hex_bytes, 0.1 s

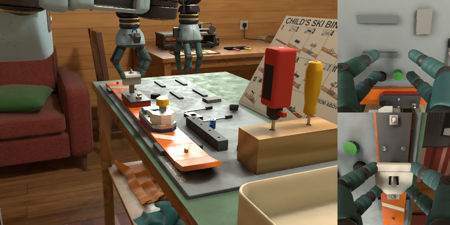R -115 220 1096, 0 100 0, -94 0 -35, 41, tips 20 -28 130, 19 29 131, -19 25 130, -19 -24 130. L 60 211 1142, 0 100 0, 34 0 -94, 39, tips 19 28 131, 19 -28 131, -19 -28 131, -19 28 131. Base. Camera 1140, 0 30 95, 100 0 0

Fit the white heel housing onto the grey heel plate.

7FF80083B800800800C45800800800800800800800800800800800800800800800800800800A40800800800800800800800800800800800800800800800
